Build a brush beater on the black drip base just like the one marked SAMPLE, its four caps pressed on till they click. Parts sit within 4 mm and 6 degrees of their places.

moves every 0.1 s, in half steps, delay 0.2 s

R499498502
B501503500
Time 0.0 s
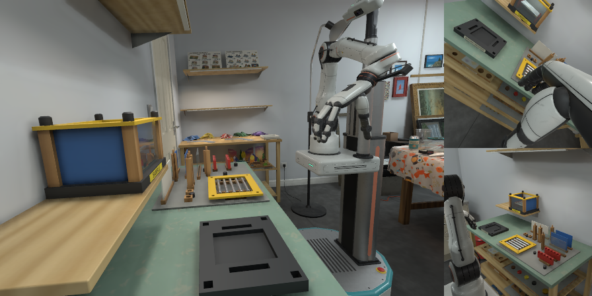C511 R605538439502600502400502497136t521485675i530648677m506649678r482650673l460647646e643443550

B503509500
B506519500
B509528500
B512537500
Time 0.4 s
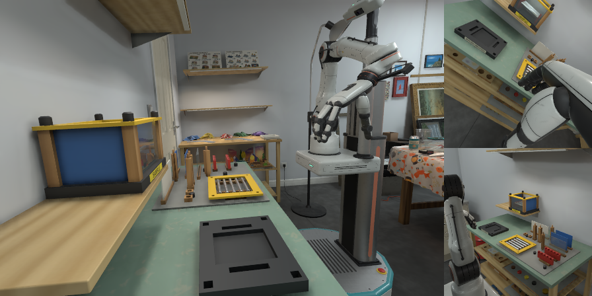C511 R604537435502600501400502497136t521485675i530648677m506649678r482650673l460647646e642443546

B515545501
B517551501
B519557500
B520561500
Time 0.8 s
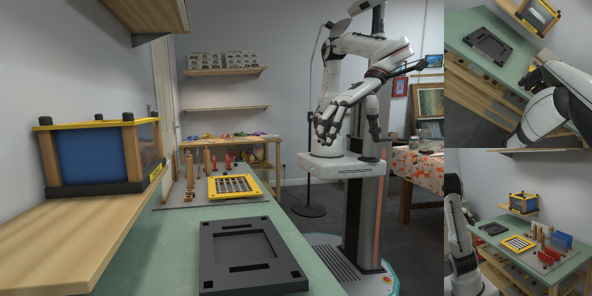C511 R600537415502600501400502497136t521485675i530648677m506649678r482650673l460647646e637443527

B520563500
B521564500
B521564501
B521563501
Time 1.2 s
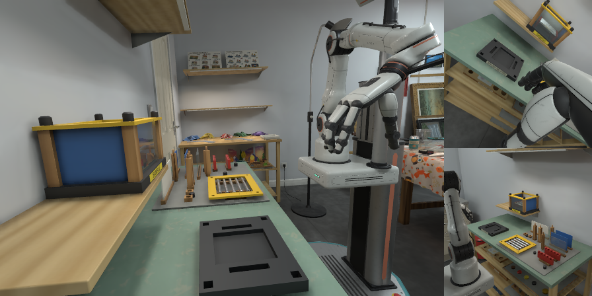C511 R592538387502600502400502497136t521485675i530648677m506649678r482650673l460647646e630443499

R499500502 B519560500
B518556500
B516550500
B514543500
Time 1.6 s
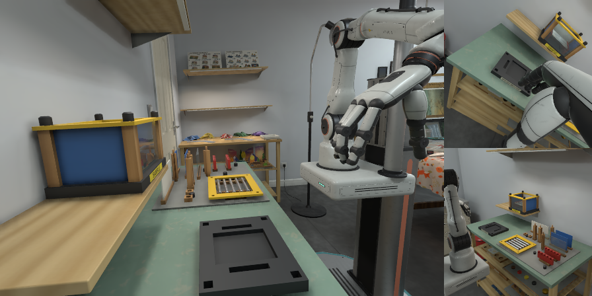C511 R586538360502600502400503497136t521485675i530648677m506649678r482650673l460647646e623443472

B512535500
B509526501
B506517501
B502508500
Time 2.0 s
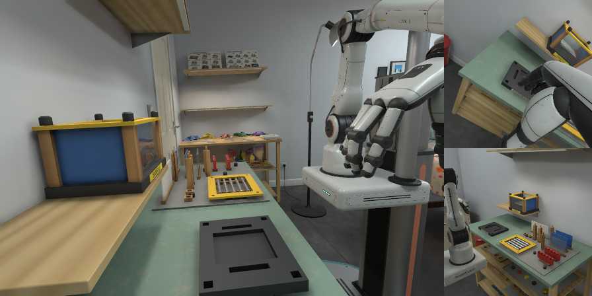C511 R581538344503600502400503497136t521485675i530648677m506649678r482650673l460647646e619443456

hold
hold
hold
hold
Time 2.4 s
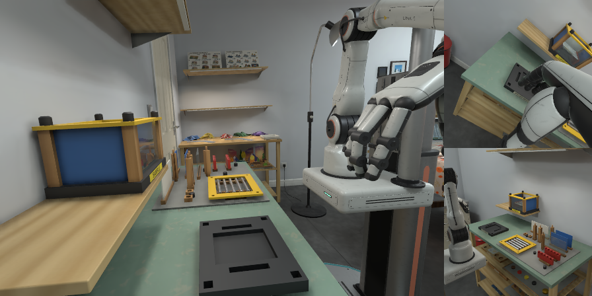C511 R581537343502600502400503497136t521485675i530648677m506649678r482650673l460647646e618443454

E495502
E474510
E447520
E428528
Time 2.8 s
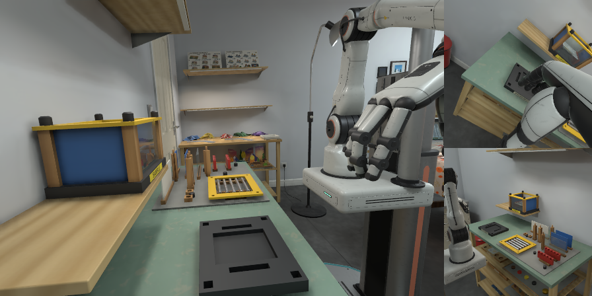C511 R581538342502600502400502497136t521485675i530648677m506649678r482650673l460647646e618443454

E429527
E451519
hold
hold
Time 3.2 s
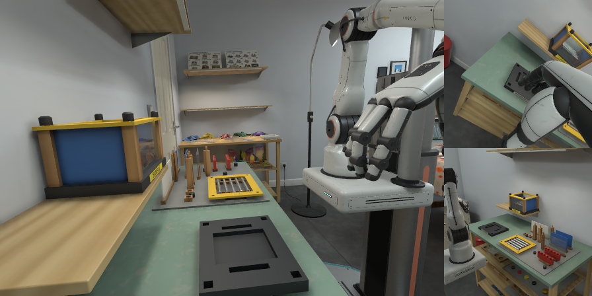C511 R581538342502600502400502497136t521485675i530648677m506649678r482650673l460647646e618443454

hold
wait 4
Rr500498500
Ri502500500m501500500r500472500l501489505
Ri503500500m502500500r501427480l505450508
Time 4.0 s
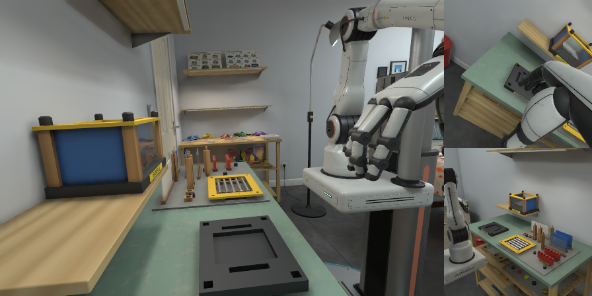C511 R581538342502600502400502497136t521485675i530648677m506649678r482650673l460647646e618443454

Ri503500500m503500500r503415438l510415480
Rr503448427l509427438
Rr502485454l505468436
Rl500497468
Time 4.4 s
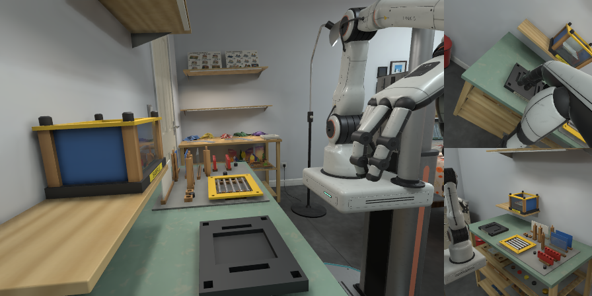C511 R581538342502600502400503497136t521484675i533648677m508649678r485560627l467569639e618443454

Rr501500497l500502490
R498498504t500502501i500494501m500497500r500501495
R491498517t500508501i500489501m500492500
R482498529t500513501i500487500m500488500l500501499
